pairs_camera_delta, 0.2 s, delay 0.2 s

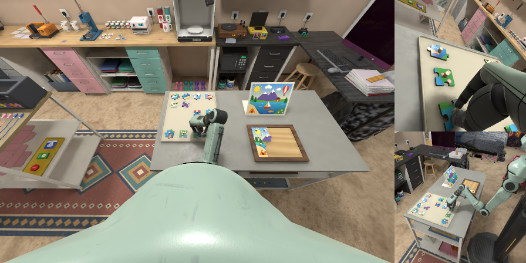R -2 1 856, 2 54 84, -76 -54 36, 0, tips 20 42 149, 21 70 151, 8 52 90, -14 49 80. Base. Head 0 57. Camera 755, -1 -54 -84

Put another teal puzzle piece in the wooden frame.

position x=+2 y=-13 z=-21 rotation rx=+0.1 ry=+1.0 rz=+1.7 grip=+1 thumb thumb_x=+1 thumb_y=+12 thumb_z=-4 index index_x=+2 index_y=-11 index_z=-4 middle middle_x=+0 middle_y=+0 middle_z=-5 ring ring_x=+0 ring_y=+0 ring_z=-4 | base forward=+0 left=+0 turn_left=+0.0
